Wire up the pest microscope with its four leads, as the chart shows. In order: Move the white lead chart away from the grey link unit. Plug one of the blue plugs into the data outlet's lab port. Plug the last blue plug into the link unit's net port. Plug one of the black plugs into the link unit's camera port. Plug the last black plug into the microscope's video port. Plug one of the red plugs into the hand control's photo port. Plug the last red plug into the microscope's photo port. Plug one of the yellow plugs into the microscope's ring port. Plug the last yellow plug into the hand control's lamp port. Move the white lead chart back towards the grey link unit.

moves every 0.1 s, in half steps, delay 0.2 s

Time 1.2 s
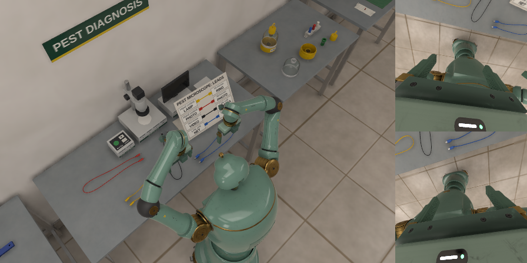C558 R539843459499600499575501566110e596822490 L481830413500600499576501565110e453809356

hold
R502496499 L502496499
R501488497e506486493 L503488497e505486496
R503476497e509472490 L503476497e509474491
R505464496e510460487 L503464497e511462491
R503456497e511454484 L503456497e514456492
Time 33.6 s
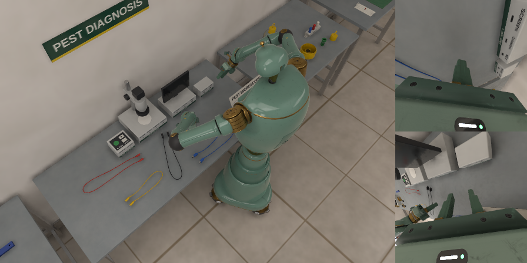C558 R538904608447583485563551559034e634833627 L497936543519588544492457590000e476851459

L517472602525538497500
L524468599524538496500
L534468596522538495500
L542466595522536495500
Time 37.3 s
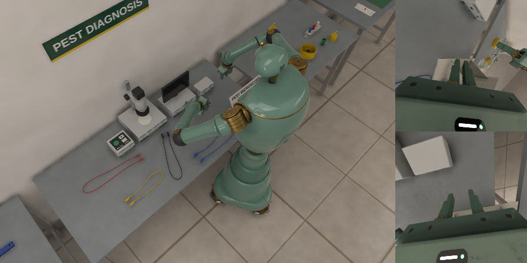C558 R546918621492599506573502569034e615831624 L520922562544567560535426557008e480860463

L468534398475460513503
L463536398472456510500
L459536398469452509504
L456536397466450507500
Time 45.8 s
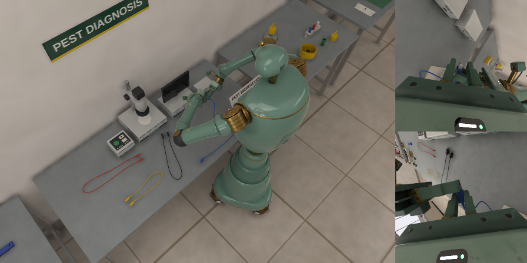C558 R517910568451567445526572565015e610853616 L512910571527571565527430566026e481862465

R530494524507504497500e522472519 L483468466498502501500
R532510551520512491500e516458521 L473478440492506506500
R528532582534520483500e508458518 L466498419481510511500
R525550594539524478500e496468511 L462530410472514517500
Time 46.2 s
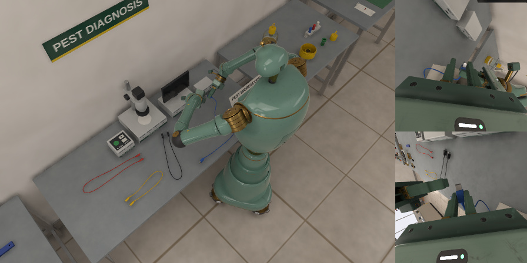C558 R521911574450572452531566569015e614847620 L509906564527573562530432567026e478856459

R524560592540524476500 L463554412468518521500
R525566590539524474500 L465566413467520524500
R525570585539526474500 L466566410468520525500
R525572581538526472500 L463566407468520527500
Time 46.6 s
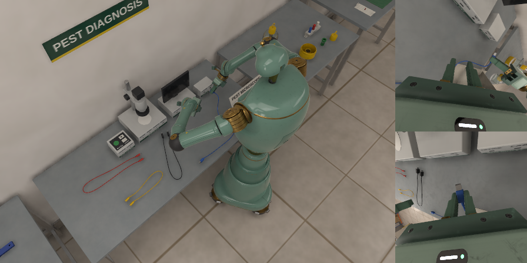C558 R526923593458589483552539576015e612843621 L501915545521588542547453575026e477850452

R522574573535524471500 L461566408468522527500
R518578560528520474500 L459566409471520528500
R513578544520516480500 L460562415474520529500
R507566525512508488500 L469550431478516525500
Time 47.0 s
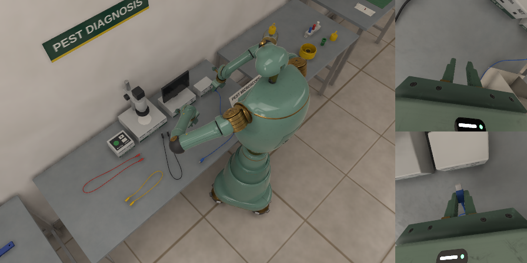C558 R531939609476596512570508571015e603848615 L493929525507598519564481574026e477850447

R500548509 L478534451485512520500
R498530501 L488520468490508513500
R500516500 L493510484494504507500
L498504495
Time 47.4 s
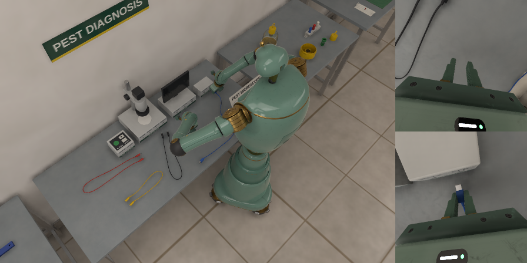C558 R531950613482597518572501569015e599855609 L487938513494600507573499568026e478851445

hold
hold
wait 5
R499500513
R496502526500502500500
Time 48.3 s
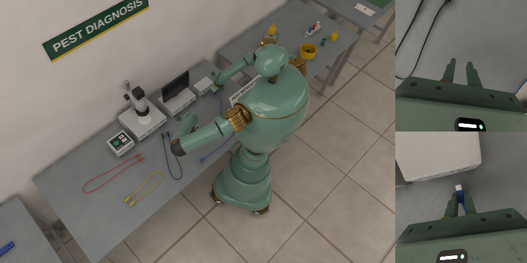C558 R531951613482597518572501569015e599855609 L487938513493600506573501568026e479851445

R494502527
R492502521501500502500
R489500516e489498494
R487498515e486498493
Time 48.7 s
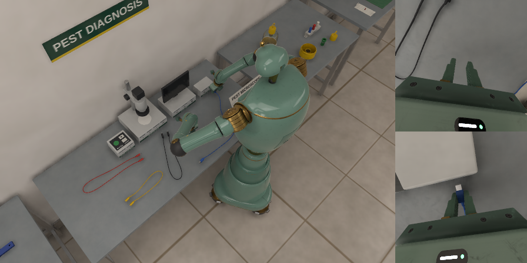C558 R530951617482597518573501568015e598856608 L487938513493600506573501568026e479851445

R485498515e485500491
R487498515
R485498515
R485500515
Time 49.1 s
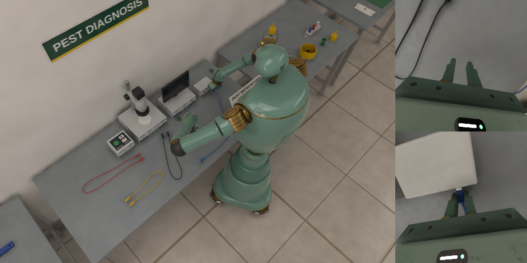C558 R528951620482597518573501569015e595856607 L487938513493600506573501568026e479851445

R489500514
L499500503
hold
hold
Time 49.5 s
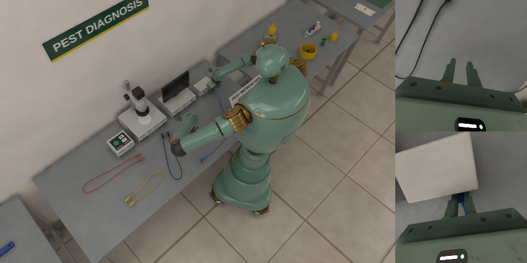C558 R527951621482597517573501569015e594856605 L487938512493600506573501568026e479851445

R494498507
R499498503
R500498500
R503498497
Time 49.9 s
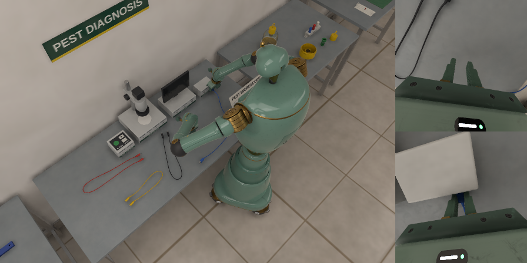C558 R527951621482597517573501569015e595856606 L487938513493600506573501568026e479851445

hold
hold
R503498497500500500516
hold
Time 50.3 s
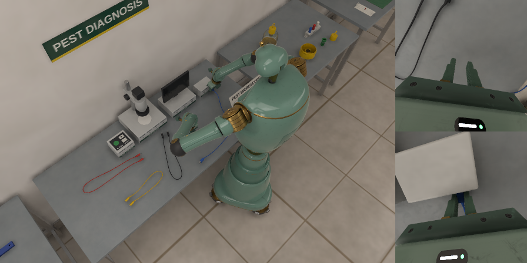C558 R527951621481597518573501569015e595856606 L487938513493600506573501568026e478851445

hold
hold
R501496497 L501500497500498500500
R504480494 L506502484499484498500
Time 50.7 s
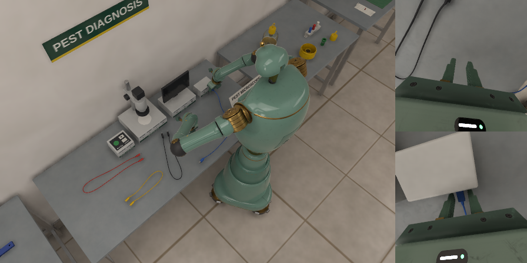C558 R527951621481597518573501569031e595856607 L487938513493600506573501568026e478851445

R510460493 L513504470496468495500
R525440497499500498500 L520508456495452494500
R541428504497500497500 L522512446494438492500
R558436522494500496500 L524512441495434489500
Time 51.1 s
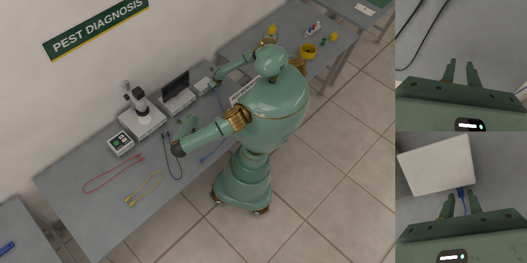C558 R530943620482597518573501569031e600850612 L490939507495600503556501583026e479851442

R571452536493500494500e563454542 L527512442497434488504
R577460544492500493500 L527512442497432488500
R578460546492500493500 L526514440499432487500
R578460546493500494500 L527512442501434487497
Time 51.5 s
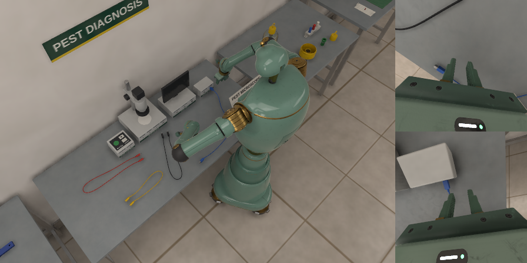C558 R544932627485598514573501569031e613840622 L495942495503600499509501600030e482849435

R577460544493500494500 L526510445503434488500
R574462543492500493500 L524510446503434488500
R567466542494500492500 L523510448504436489500
R554472533496500495500 L518508457505448491500
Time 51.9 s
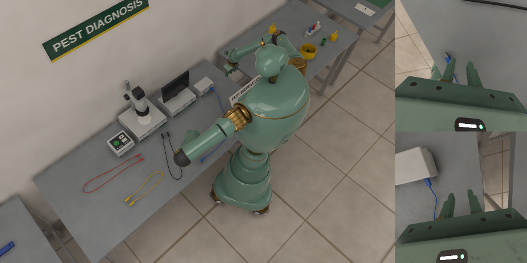C558 R560923636489599509573502569031e628834626 L501945483512599505460500592027e485843426

R539480524497500497500 L514506467504462494500
R524488514 L509504481503476497504
R510494509499500498500 L505502491501488497500
R503496503 L501500497500496500497
